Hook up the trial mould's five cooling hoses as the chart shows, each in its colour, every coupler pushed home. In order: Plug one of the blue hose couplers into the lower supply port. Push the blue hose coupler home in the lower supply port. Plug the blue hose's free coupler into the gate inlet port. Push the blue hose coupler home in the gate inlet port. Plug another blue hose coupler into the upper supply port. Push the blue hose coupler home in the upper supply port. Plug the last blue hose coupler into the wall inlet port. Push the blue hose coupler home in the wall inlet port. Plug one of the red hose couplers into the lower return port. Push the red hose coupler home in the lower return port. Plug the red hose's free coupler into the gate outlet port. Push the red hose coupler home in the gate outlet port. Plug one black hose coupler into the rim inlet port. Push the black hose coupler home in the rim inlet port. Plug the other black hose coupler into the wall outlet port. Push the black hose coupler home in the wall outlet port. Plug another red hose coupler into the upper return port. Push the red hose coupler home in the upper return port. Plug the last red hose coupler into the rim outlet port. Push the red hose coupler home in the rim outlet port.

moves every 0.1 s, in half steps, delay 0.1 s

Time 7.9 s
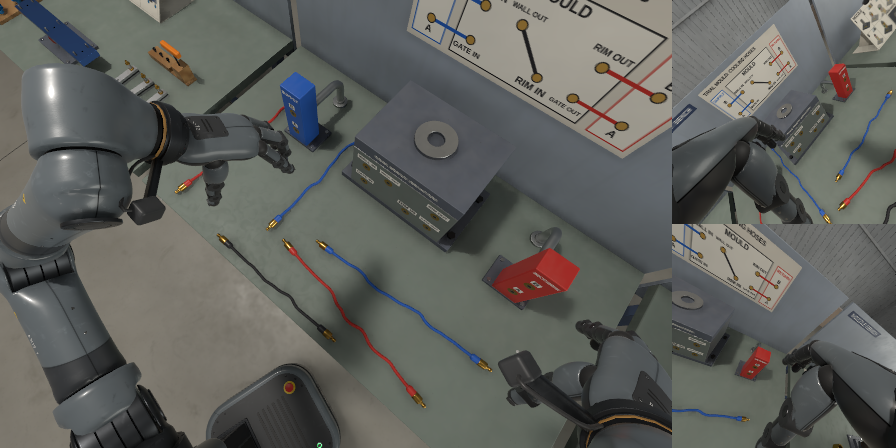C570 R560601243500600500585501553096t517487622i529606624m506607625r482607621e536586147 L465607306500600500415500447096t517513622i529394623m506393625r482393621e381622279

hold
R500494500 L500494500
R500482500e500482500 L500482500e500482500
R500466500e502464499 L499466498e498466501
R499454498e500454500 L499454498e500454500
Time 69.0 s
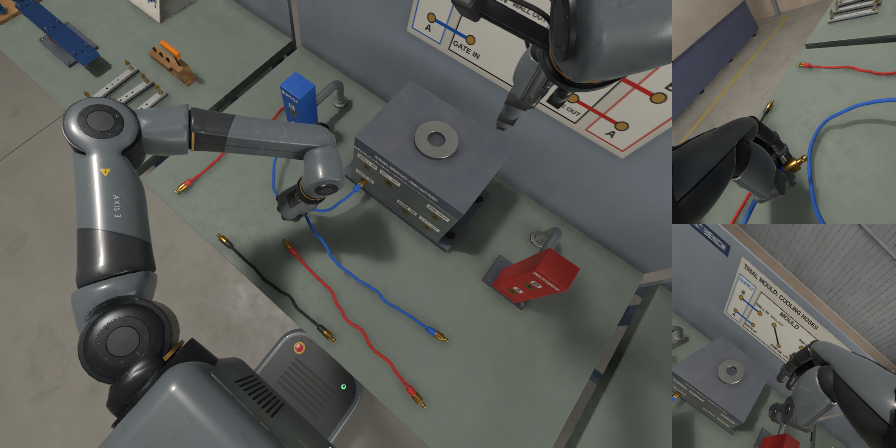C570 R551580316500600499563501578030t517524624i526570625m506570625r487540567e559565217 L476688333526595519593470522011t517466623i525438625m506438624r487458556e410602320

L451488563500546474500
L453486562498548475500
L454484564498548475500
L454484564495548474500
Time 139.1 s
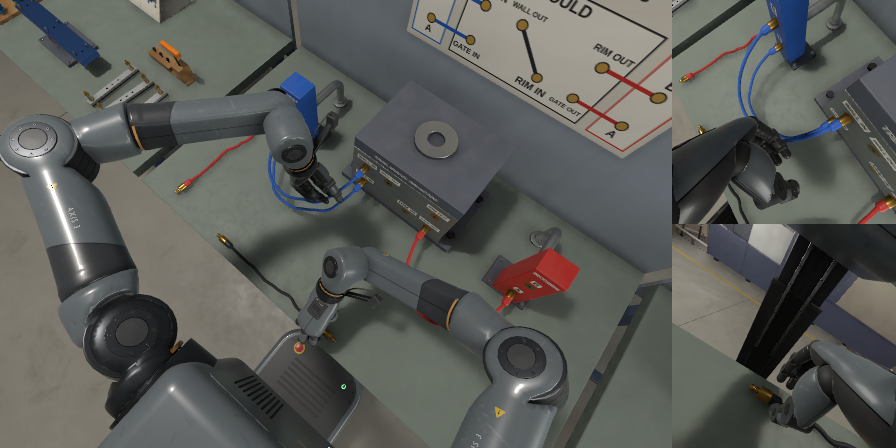C570 R489708258503599487433493426030t517524623i526570625m506570624r487540566e560618241 L495669330562570464554429454031t517477624i526430625m506429625r487459567e395603313

R503508497t500500501i500498500m500499500
R505510496500498500500t500502500i500498500m500499500
R505510496502498499500t501515496i499491498m500492498r500500498
R505510496t500506498i500497499m500498499r500500501
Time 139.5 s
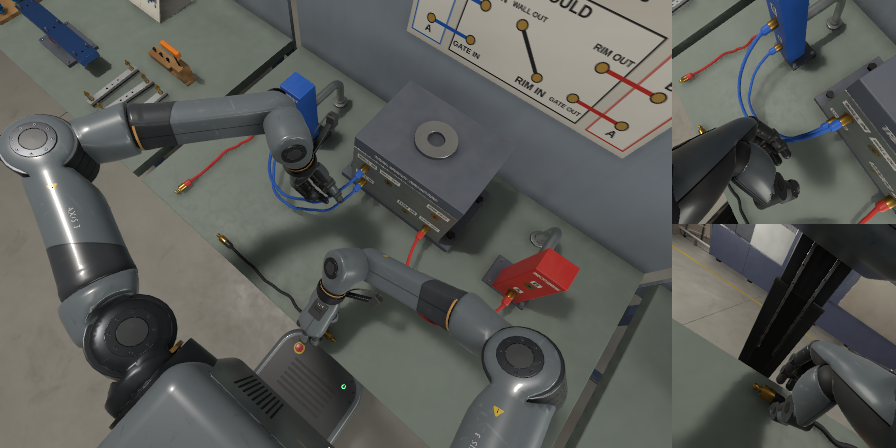C570 R489710257504599488434493425021t517528623i525566625m506567624r487540566e560619241 L496669330562570464554429454031t517477624i526430625m506429625r487459567e395603313

R505510496500498500500t501514496i499493498m500494498r500500498
R503510497500498500500t499493502i500504501m500502501r500500501
R501510497
R502510499t499490503
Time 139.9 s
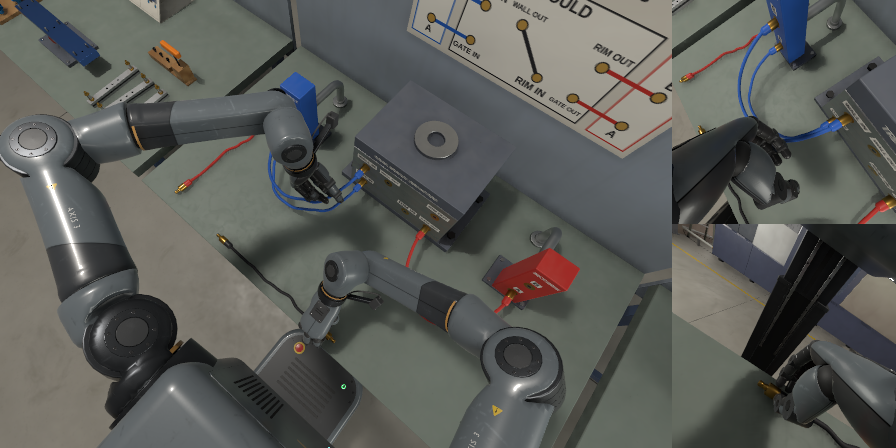C570 R490712257504599488435493424013t517534622i525563624m506564623r487540566e560620241 L496669330562570464554429454031t517477624i526430625m506429625r487459567e395603313

R500510500
R500510500t500499500
R500512500
R500500500
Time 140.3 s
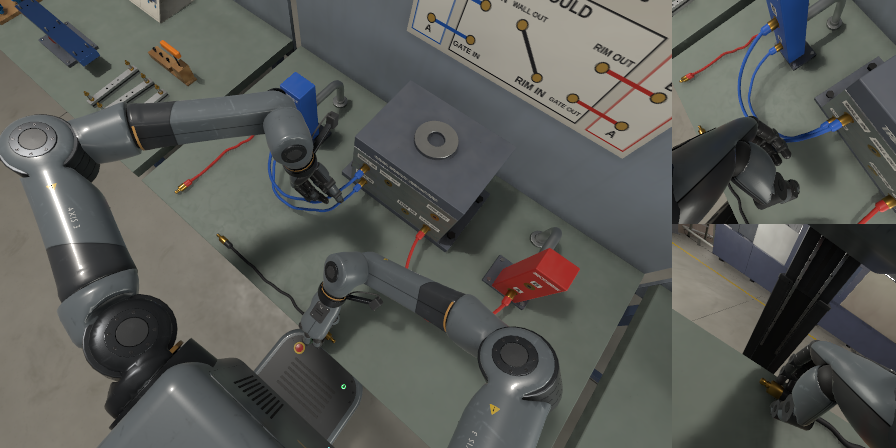C570 R490714257504599488435493424022t517527623i525566625m506566624r487540566e559621241 L495669330562570464554429454031t517477624i526430625m506429625r487459567e395603313

hold
hold
hold
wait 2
Rt500504500i500496500m500496500
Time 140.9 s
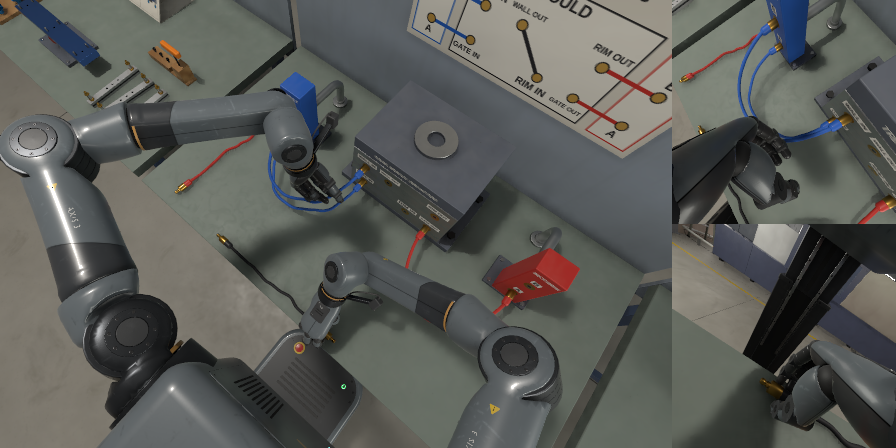C570 R490714257504599488435493424022t517527623i525566625m506566624r487540566e559621241 L496669330562570464554429454031t517477624i526430625m506429625r487459567e395603313

Ri500495500
Rt500504500i500495500m500496500
Rt500504500m500495500
Rt500499500i500500499
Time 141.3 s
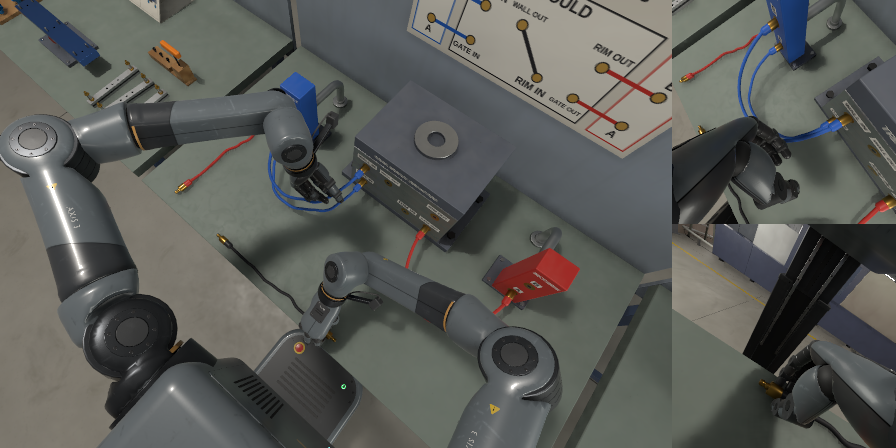C570 R490714257504599488435493424015t516530624i525562625m506562625r487540566e559621241 L496669330562570464554429454031t517477624i526430625m506429625r487459567e395603313

Rt501511497i499494498m500496498r500500499
Rt503525491i499487496m500490495r500500497
Rt504534485i499483494m500487493
Rt503526490i499486495m500490495r500500497
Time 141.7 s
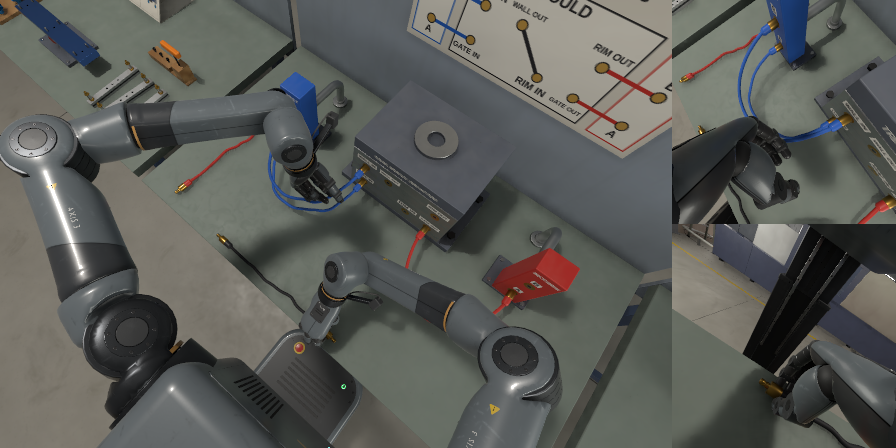C570 R490714257504599488435493424011t516533623i525561625m506560624r487540564e559621241 L496669330562570464554429454031t517477624i526430625m506429625r487459567e395603313

Ri499485495m500489495r500500497
R500496500
R500484500t504525490r500500497
R503466501500498500500
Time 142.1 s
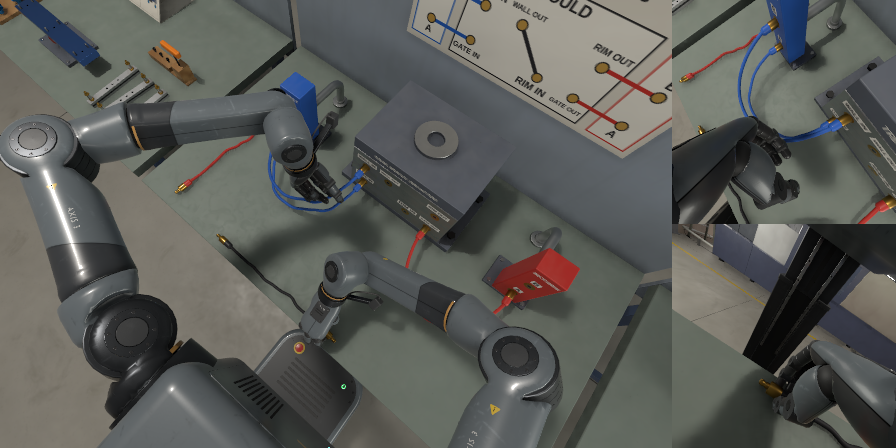C570 R490713257504599488435493424011t516533623i525561625m506560624r487540561e559621241 L495669330562570464554429454031t517477624i526430625m506429625r487459567e395603313

R508444509502492499500r500500497
R515436524503482497500
R525448543508466492500
R532466554511452491500t505528488i499483493m500487493r500501499
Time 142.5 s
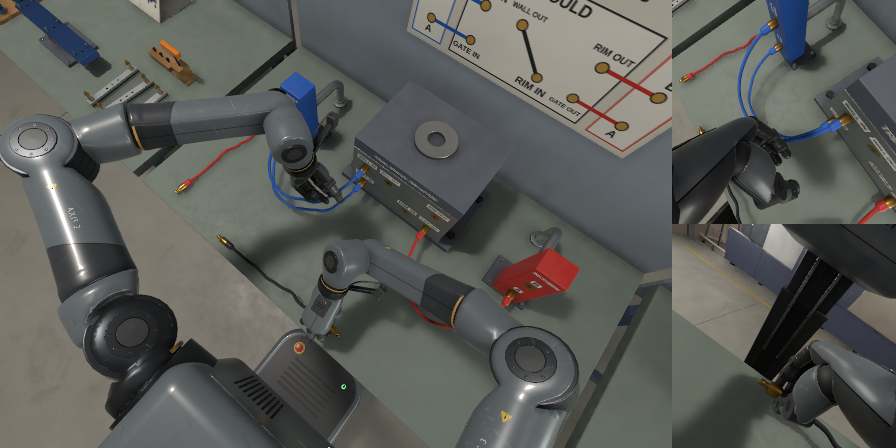C570 R493701261507599491443496418011t516533623i525561625m506560624r487540558e560614241 L496669330562570464554429454031t517477624i526430625m506429625r487459567e395603313

R534480557514446492500t505532486i498481493m500485493r500501499
R535490555515444494500t506535483i498479491m500483491r500501499
R536496554515444494500r500501499
R536498554515446495500r500501499
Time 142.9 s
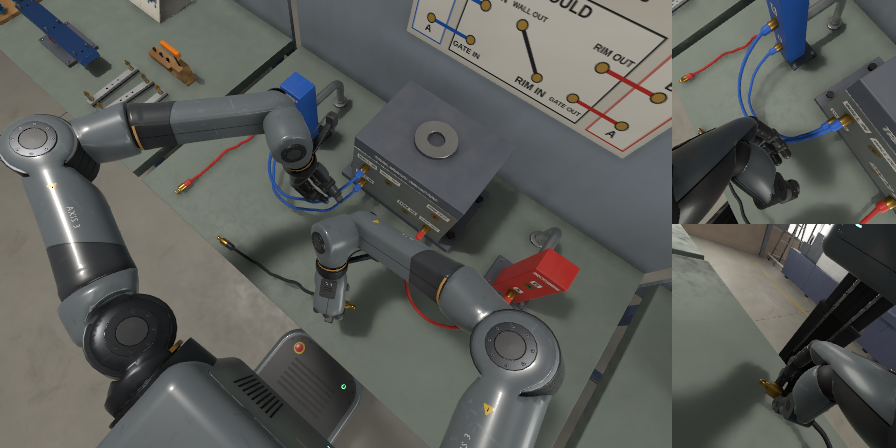C570 R501698274512599505480508402011t516533623i525561625m506560624r487541557e552607246 L495670330562570464554429454031t517477624i526430625m506429625r487459567e395603313

R536496554516446497500r500501499
R537496556517444499500
R539496555516444502500
R542496556516446502500
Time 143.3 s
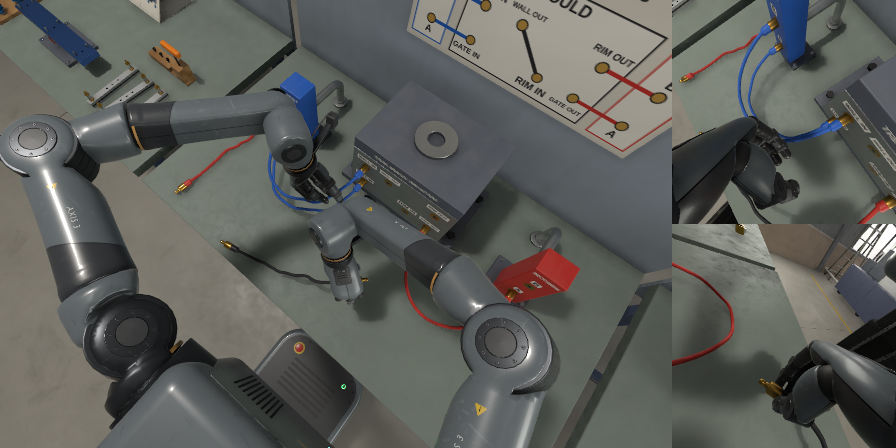C570 R510697288506597523526521406010t516533623i525561625m506560624r486543556e548602247 L495669330562570464554429454031t517477624i526430625m506429625r487459567e395603313

R540498557517446504500
R540498557516446506500
R542500556514446507500
R543504560512452508500
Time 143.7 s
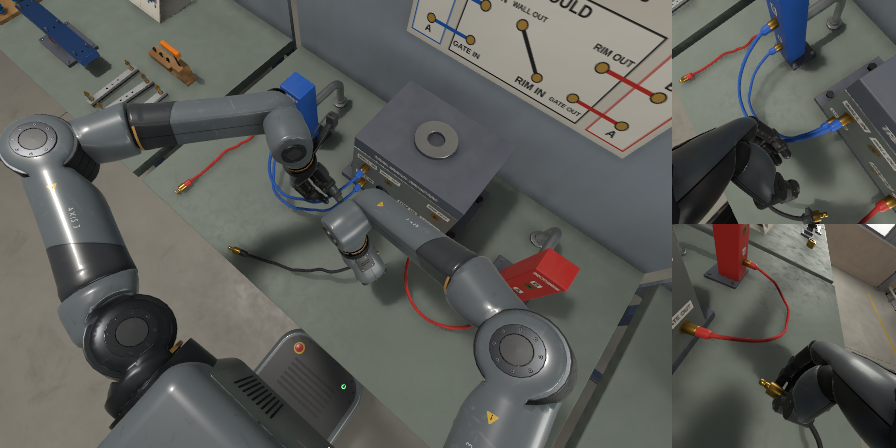C570 R517697299492594533556531423010t516533623i525561625m506560624r486543556e551600245 L495669330562570464554429454031t517477624i526430625m506429625r487459567e395603313

R544512562508464508500
R542518556504478505500
R529520537
R514518518
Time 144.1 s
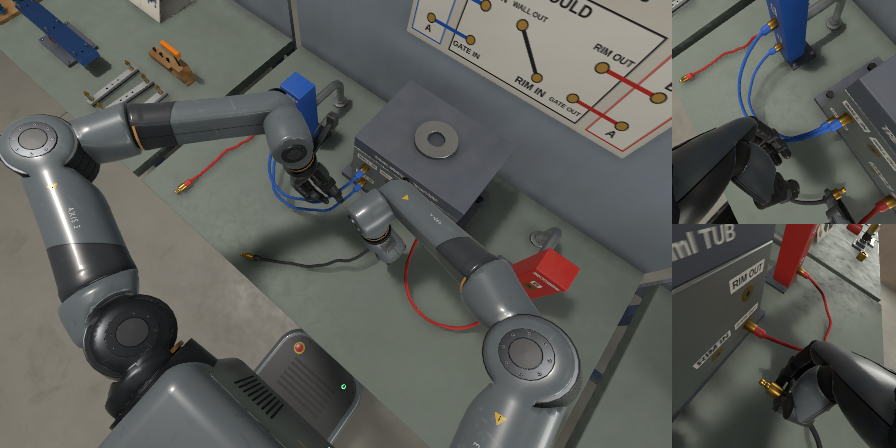C570 R526699312480592534571537440010t516533623i525561625m506560624r486543556e554603244 L496669330562570464554429454031t517477624i526430625m506429625r487459567e395603313

R504510505502500499500t506533484i498480492m500485492
Rt505526489i499484494m500488494
Rt505524490i499485494m500489494
hold
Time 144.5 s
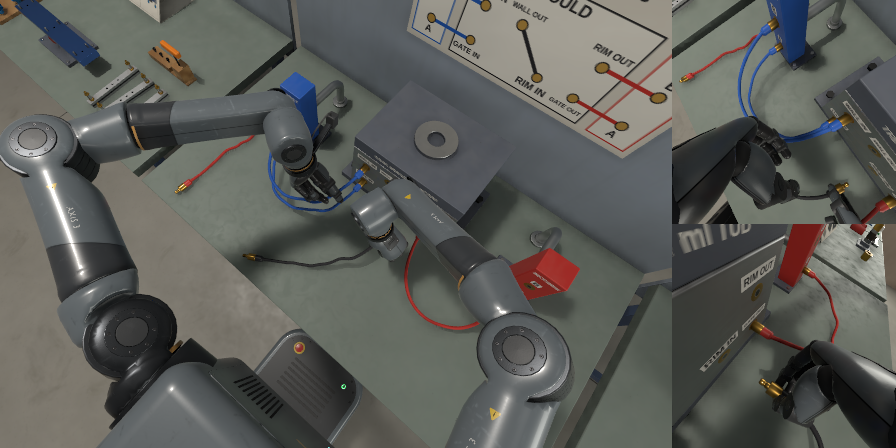C570 R527701313480592534571537440011t517533623i525561625m506560624r486543556e553605245 L495669330562570464554429454031t517477624i526430625m506429625r487459567e395603313

Rm500489495
hold
hold
R515498513502494499500
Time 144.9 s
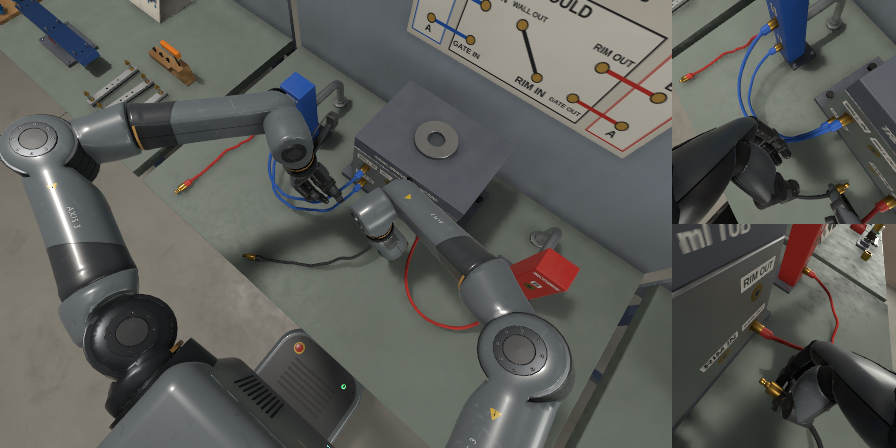C570 R527701313481592534571537440011t517533623i525562625m506559624r486543556e553605245 L496669330562570464554429454031t517477624i526430625m506429625r487459567e395603313

R529496527504488498500
R534498533
R532500534
R525500528
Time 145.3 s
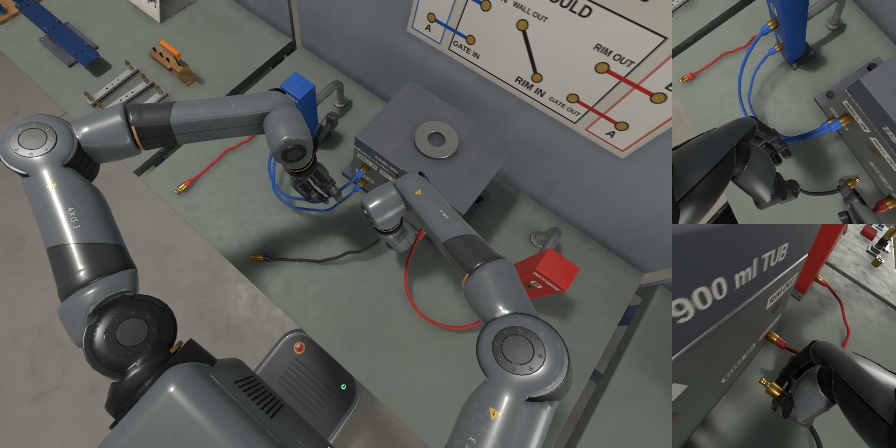C570 R533701319479591535574538445011t517533623i525562625m506559624r486543556e554606245 L496669330562570464554429454031t517477624i526430625m506429625r487459567e395603313

R518498521t503525490
R508498509
hold
hold
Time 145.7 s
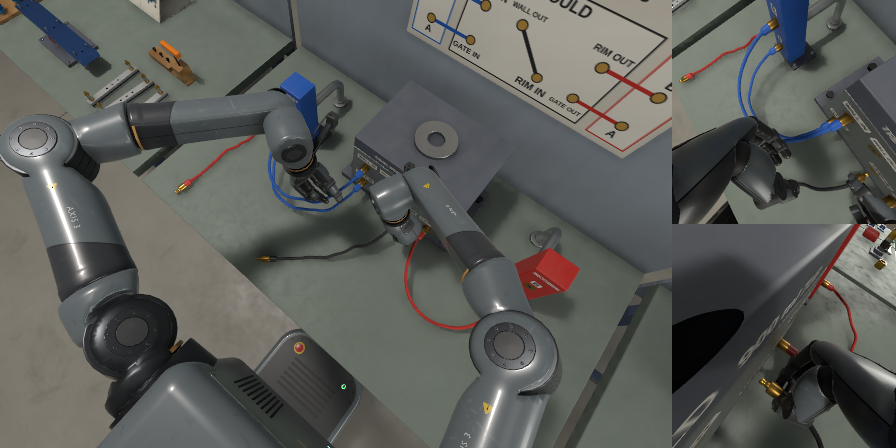C570 R536701322479592535574538445011t517533623i525562625m506560624r486543556e552609246 L495669330562570464554429454031t517477624i526430625m506429625r487459567e395603313

R502500504
R503500507
R506500508
R508498508
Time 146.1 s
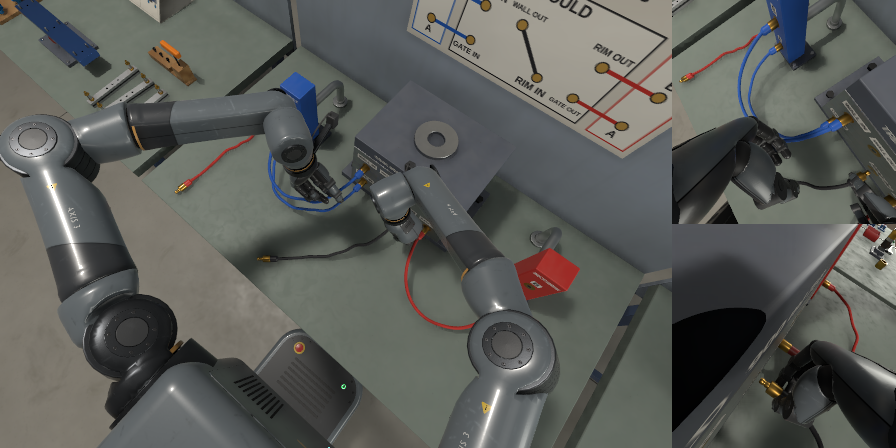C570 R537701323479591535574538445011t517533623i525562625m506560624r486543556e552609246 L496669330562570464554429454031t517477624i526430625m506429625r487459567e395603313

R508498508
R506498508
R506500508
R506500508t503526490i499483494
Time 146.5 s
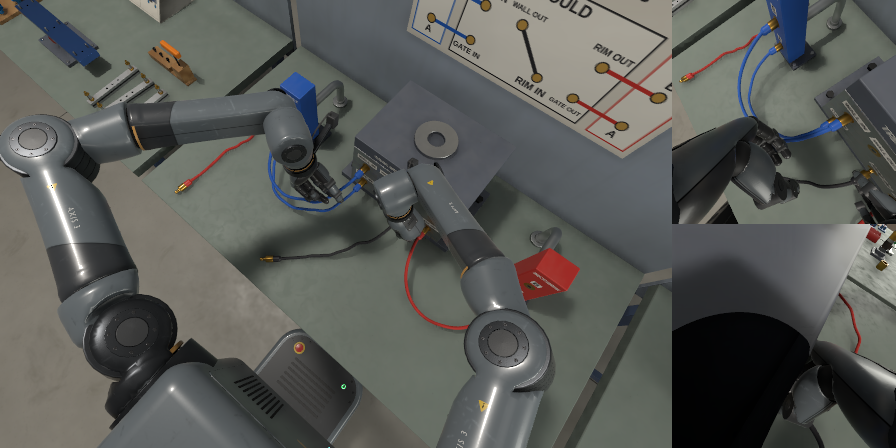C570 R538701325479591535574538445011t517533623i525562625m506560624r486543556e551610246 L496669330562570464554429454031t517477624i526430625m506429625r487459567e395603313

R508498509t504529487i498481492m500487493
R510498513t504533485i498479491m500485492
R511498515t505534484m500484492
R510500513
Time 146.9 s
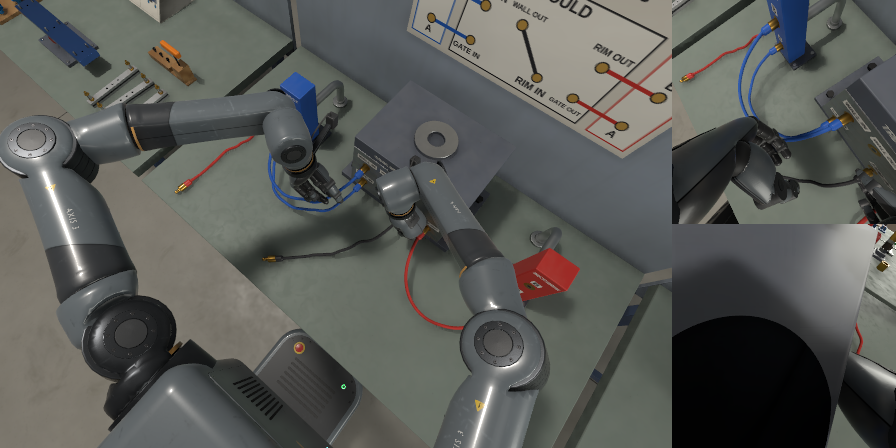C570 R539701326479592534574538444011t516533623i525562625m506559624r486543556e551612247 L495669330562570464554429454031t517477624i526430625m506429625r487459567e395603313

R501500502500500500500
hold
hold
hold
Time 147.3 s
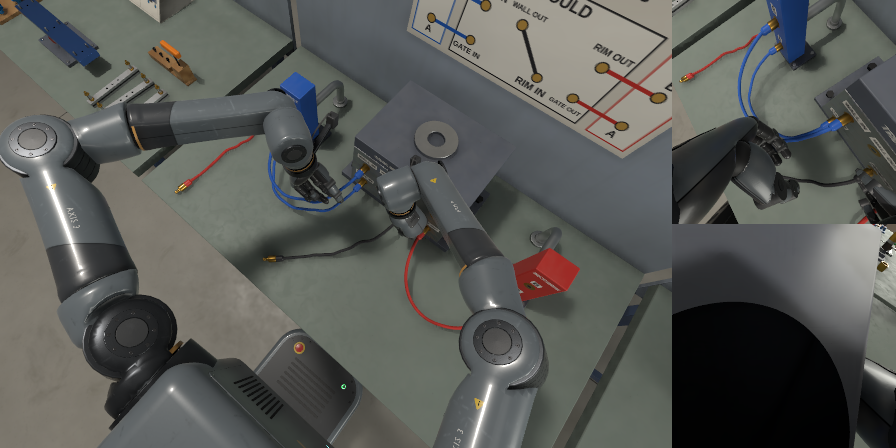C570 R539701326479592534574538444010t516533623i525561625m506560624r486543556e550612247 L496669330562570464554429454031t517477624i526430625m506429625r487459567e395603313

hold
hold
Rt505532486m500485492
R499498503t502516495i499490497m500492497
Rt500499500i500501500m500499500
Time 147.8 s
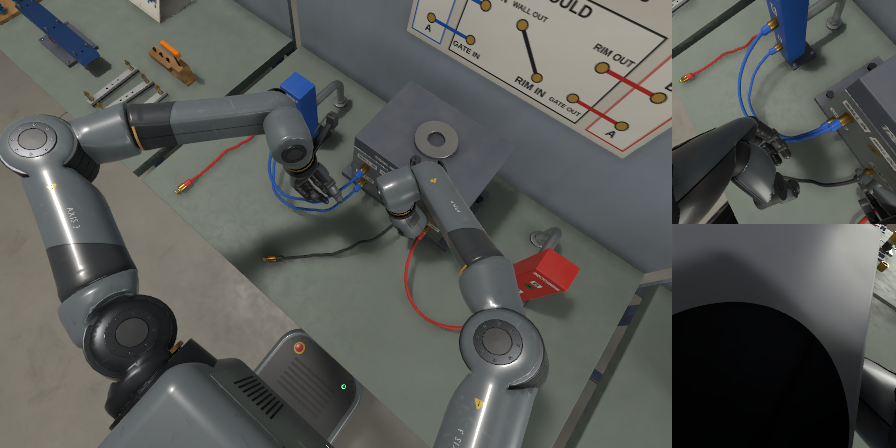C570 R540701326479592534574538444011t516533623i525562625m506560624r486543556e550612247 L496669330562570464554429454031t517477624i526430625m506429625r487459567e395603313

Rm500501500
Rt500499500i500501500m500502500
Rt500499500i500501500
Rt500498500i500502500m500502500
R500500500m500502499
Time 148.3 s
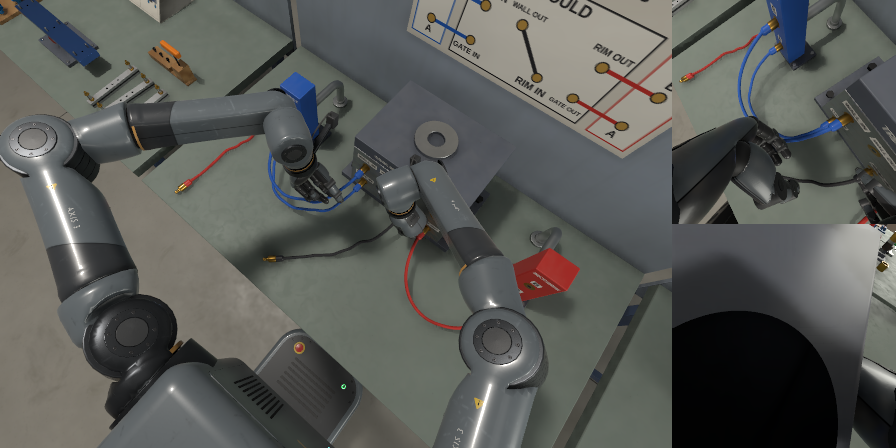C570 R539701327479592534574538444016t516531623i525565625m506563625r486543556e550612247 L496669330562570464554429454031t517477624i526430625m506429625r487459567e395603313

Ri500501499
R496500495
R491502489
R482502479500504500500
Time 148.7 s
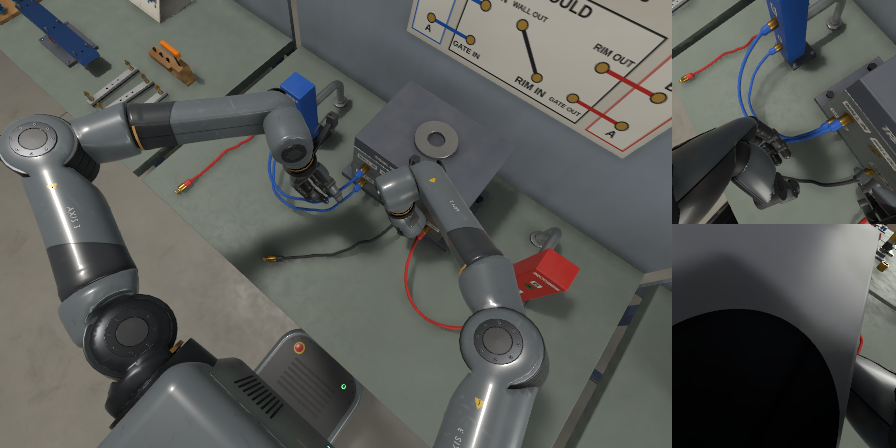C570 R538701326479592534574538445019t516529623i525566624m506564624r486543556e551611247 L495669330562570464554429454031t517477624i526430625m506429625r487459567e395603313

R470504467499510503500m500499500
R473504473497510503500i500499500m500500501r500498504
R487502486t501499500r500499505
R497500497r500500507
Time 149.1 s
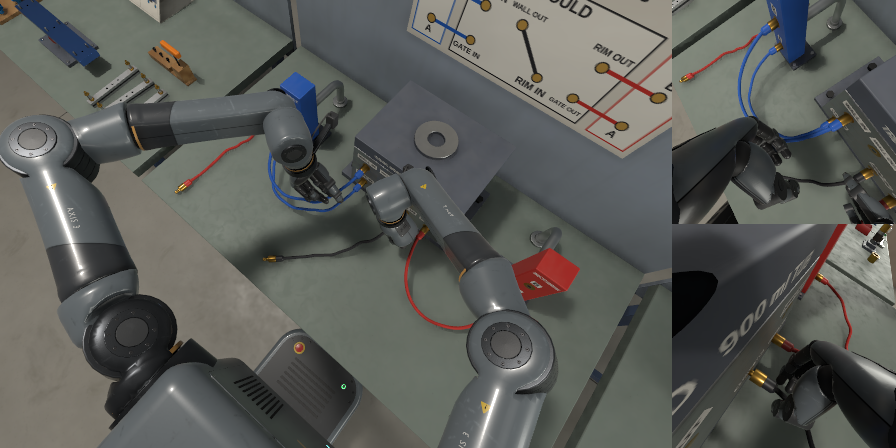C570 R534702321480592535570538440019t516529623i525566624m506564624r487541558e552610246 L495669330562570464554429454031t517477624i526430625m506429625r487459567e395603313

Rr500499506
Ri500501501m500499500r500499506
Rt500504501i500497501m500494500
Rt500504500i500496500
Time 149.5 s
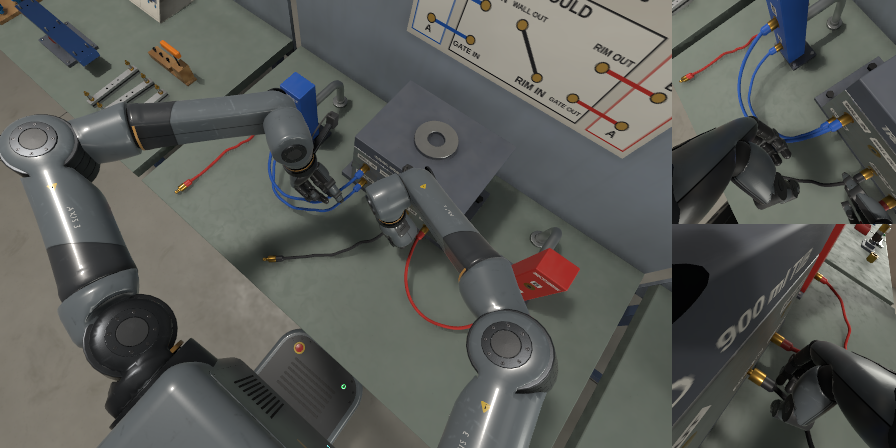C570 R534702321480592534570538440020t517529623i525566625m506564625r487540566e552610246 L496669330562570464554429454031t517477624i526430625m506429625r487459567e395603313

Rt500504500i499493499m500494499
Rt500505500i499493500m500494500
Rm500495500
Rt500504500i500495500m500495500
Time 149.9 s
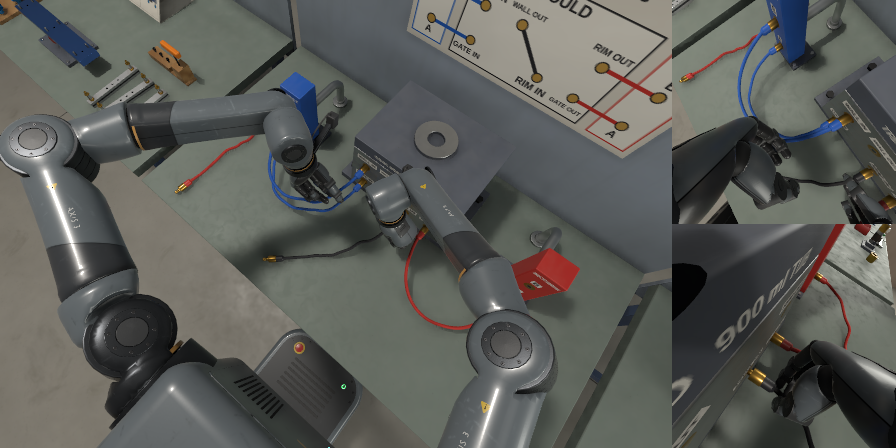C570 R534702321480592534570538440007t517534624i525559625m506557625r487540567e552610246 L496669330562570464554429454031t517477624i526430625m506429625r487459567e395603313

Rt500505500i500500499m500494499
Rt500506499m500493499
Rt500507499m500493499
Rt501509497i500494499m500494497r500500499
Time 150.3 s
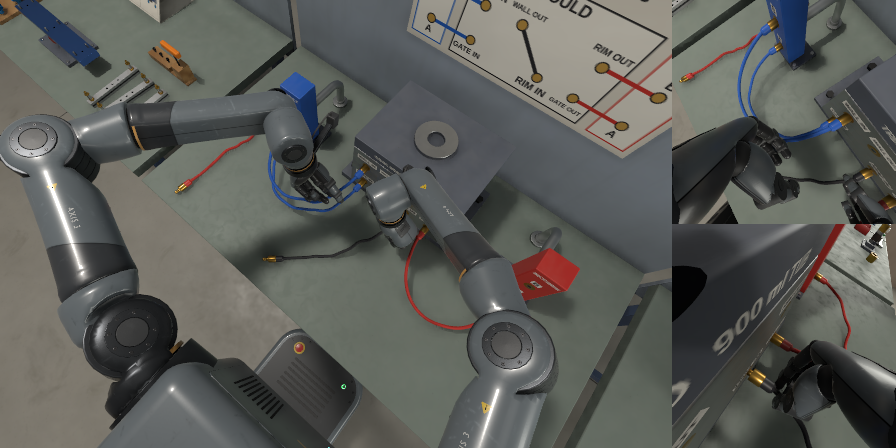C570 R534702321480592534570538440005t517535624i525559625m506554626r487540567e552610246 L496669330562570464554429454031t517477624i526430625m506429625r487459567e395603313

R500500500t502519493i499490497m500490494r500500497
Rt502521492i499488496m500489493
R504498505t503525490i499488495m500487492r500500497
R508498509t502521493i499490497m500489494r500500497
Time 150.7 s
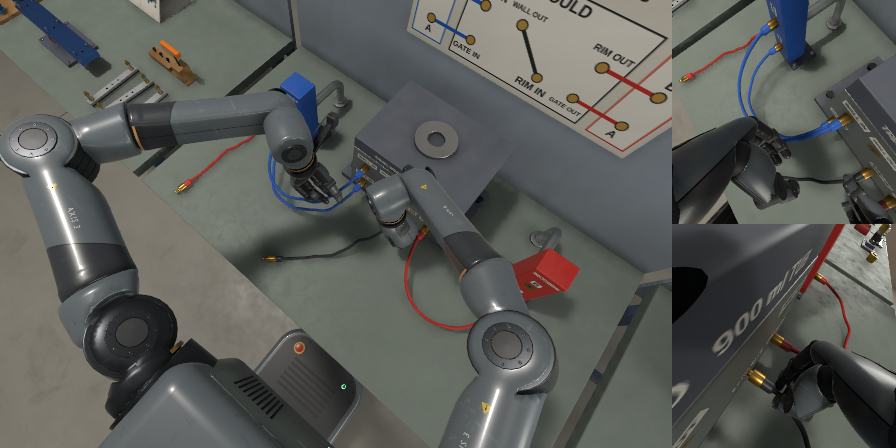C570 R534702321480592534570538440003t517536624i524557625m506554626r487540564e552610246 L496669330562570464554429454031t517477624i526430625m506429625r487459567e395603313

R515496513t503523491i499489496m500488493r500500497
R521496517t503526489i499487495m500486492r500500497
R526498519t504530487i499485494m500485491r500500497
R527500523t505533484i499483493m500483490
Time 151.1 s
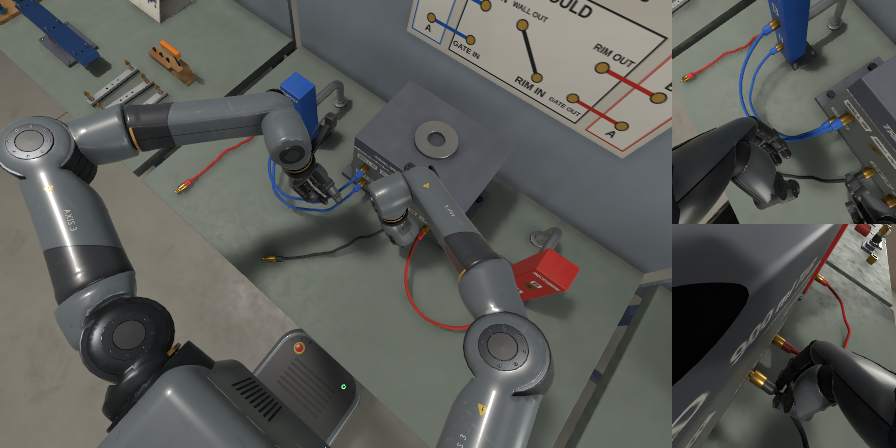C570 R535701321479592533570538440003t516536624i524557625m506554626r487541561e552611246 L495669329562570464554429454031t517477624i526430625m506429625r487459567e395603313

R527500523t505536482i498481492m500481489r500501497
R525498522t506539479i498479491m500480487
R523496518
R521496519t506539479m500480487r500501499
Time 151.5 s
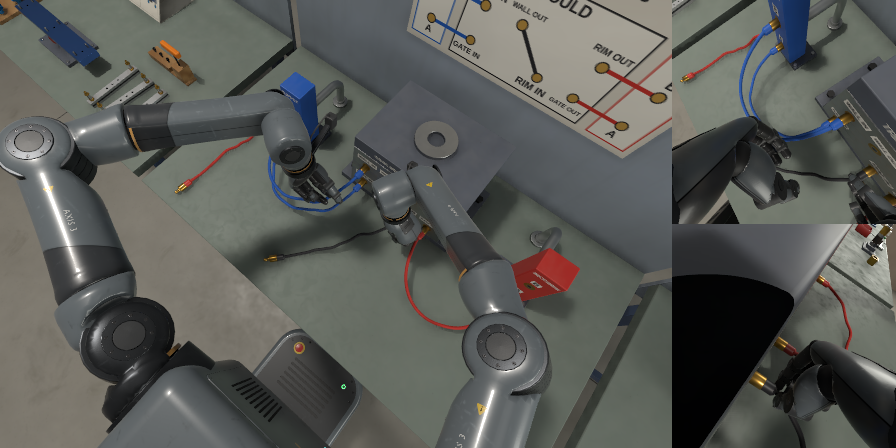C570 R536701322478592533570538440002t516537624i524557625m506553626r487541558e551611246 L495669329562570464554429454031t517477624i526430625m506429625r487459567e395603313

hold
Rm500479487r500501499
Rt506539479
R513498514
R500500504
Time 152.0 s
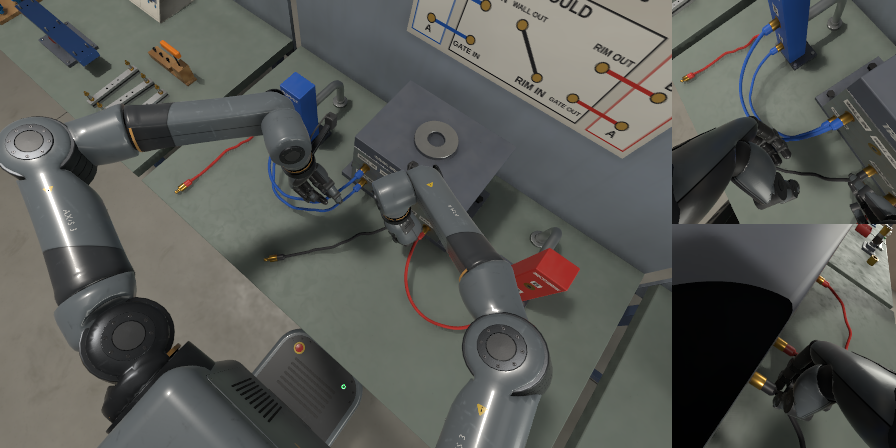C570 R536701322479592533570538440002t516537624i524557625m506553626r486543556e551611246 L495669329562570464553429454031t517477624i526430625m506429625r487459567e395603313

R495500498i498478490
R494500496
R494500496
hold
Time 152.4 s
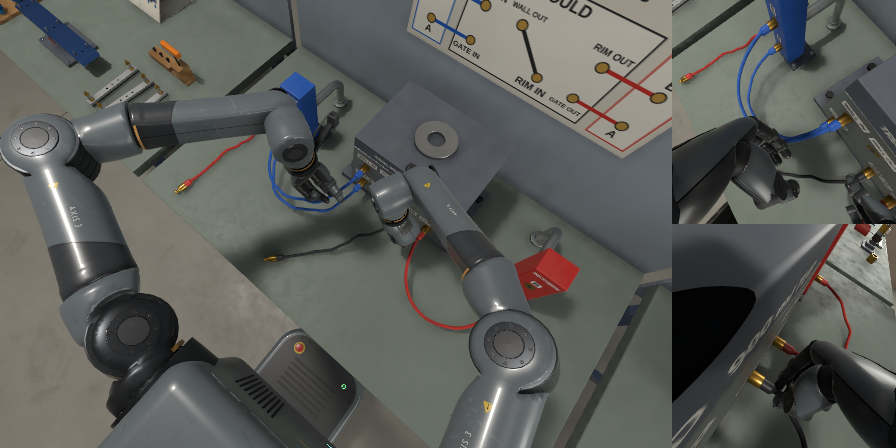C570 R535701321480592534570538440002t517537624i524557625m506553626r486543556e552610246 L496670330562570464554429454031t517477624i526430625m506429625r487459567e395603313

hold
hold
L498500501
R497500499t505534483i499482492m500483489r500500501 L492500506
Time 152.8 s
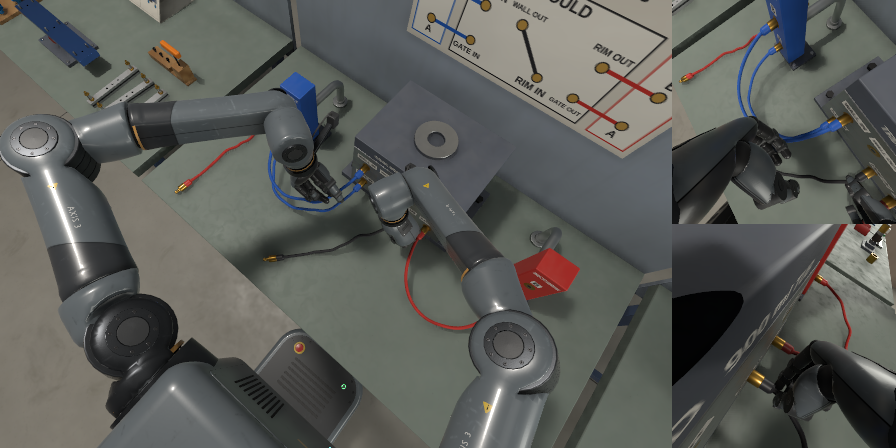C570 R535701321480592535570538440002t517537624i524557625m506553626r486543556e552610246 L496670330562570464554429454031t517477624i526430625m506429625r487459567e395603313

R499500503t502515493i500495497m500498495r500499505 L481498512
Rt500493499i501510500m500513498r500500507 L465498526
R500498500t500487500i501512500m500516499r500498508 L453500538503502503500
R502488495t500483501i501513500m500516500r500498506 L453498542512512512500
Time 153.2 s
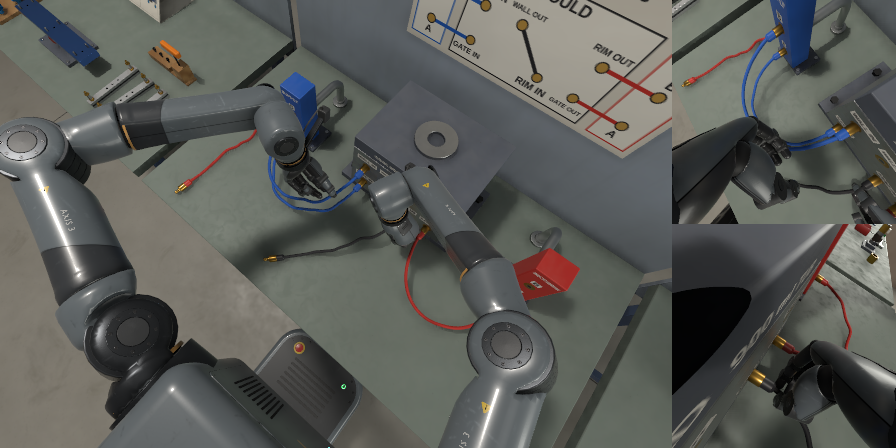C570 R535701322480592534570538440008t517536623i525561625m506560624r487542562e552610246 L490669334562570464554429454031t517477624i526430625m506429625r487459567e392603312

R501476487t500489501i501507500m500509501 L457496541521522524500
R499454477t500496500i500502500m500502500 L460494539528524529500
R492436466499494498500 L462494534531524530500
R478428464496476495500t500501500 L468496527526522526500
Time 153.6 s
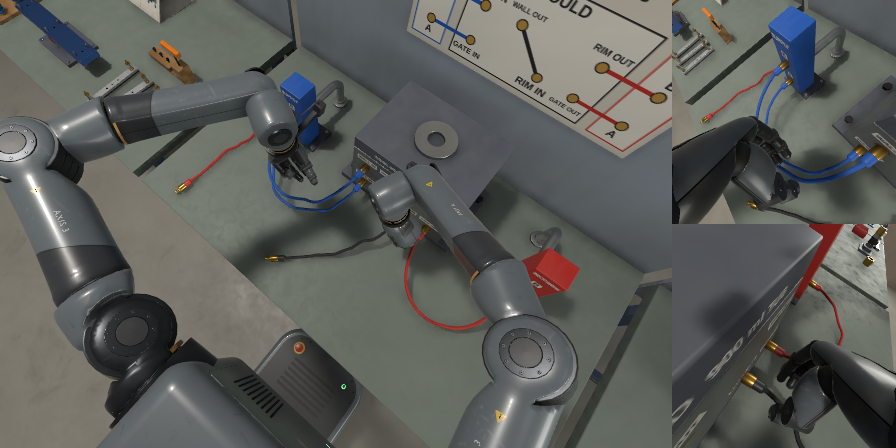C570 R534694318480592534571538440032t517523624i526571625m506571625r487540566e555605244 L480669344543585469556448436031t517477624i526430625m506429625r487459567e391601310

R460432467495460493500m500499500 L473498523521518519500
R452446479494450492500 L476500519514512511500
R452464490493444490500 L481500517509506505500
R450474495495444489500 L491500508
